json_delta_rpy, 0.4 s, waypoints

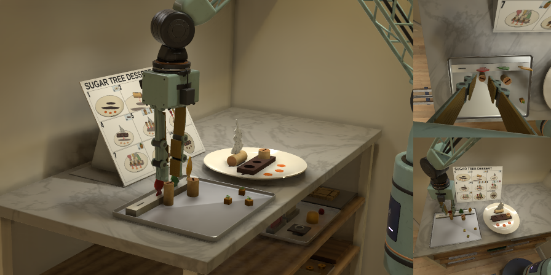R 762 347 97, 0 0 -100, -57 -82 0, 37. Base. Camera 583 1933 608, 6 -96 -26, -100 -7 4

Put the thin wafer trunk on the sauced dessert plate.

{"arm": {"position": {"x": -0.2, "y": 0.0, "z": -5.6}, "rotation": {"roll": 0.2, "pitch": -0.3, "yaw": -0.1}, "grip": 0.23}, "base": {"forward": -0.2, "left": 0.0, "turn_left": 0.0}}
